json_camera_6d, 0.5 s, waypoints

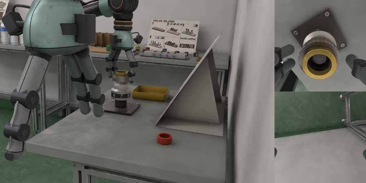R -96 38 363, -5 96 26, 39 -23 89, 126, tips 0 -75 146, 12 74 147, -12 74 147. L -51 -52 954, -4 96 27, 65 23 -73, 76, tips 0 47 145, 12 -46 147, -12 -46 147. Base. Camera 1170, 4 -96 -27
{"right": {"position": [-0.096, 0.038, 0.363], "rotation": [-0.919, -0.144, 0.367, 0.392, -0.226, 0.892], "gripper": 0.126, "thumb": [0.000, -0.075, 0.146], "index": [0.012, 0.074, 0.147], "middle": [-0.012, 0.074, 0.147]}, "left": {"position": [-0.051, -0.052, 0.954], "rotation": [0.763, -0.141, 0.631, 0.645, 0.230, -0.729], "gripper": 0.076, "thumb": [0.000, 0.047, 0.145], "index": [0.012, -0.046, 0.147], "middle": [-0.012, -0.046, 0.147]}, "base": [0.000, 0.000, 0.000]}

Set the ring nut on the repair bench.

{"right": {"position": [-0.096, 0.038, 0.363], "rotation": [-0.919, -0.143, 0.367, 0.392, -0.227, 0.892], "gripper": 0.126, "thumb": [0.000, -0.075, 0.146], "index": [0.012, 0.074, 0.147], "middle": [-0.012, 0.074, 0.147]}, "left": {"position": [-0.051, -0.051, 0.954], "rotation": [0.999, 0.043, 0.007, -0.004, 0.267, -0.964], "gripper": 0.077, "thumb": [0.000, 0.047, 0.145], "index": [0.012, -0.046, 0.147], "middle": [-0.012, -0.046, 0.147]}, "base": [0.000, 0.000, 0.000]}
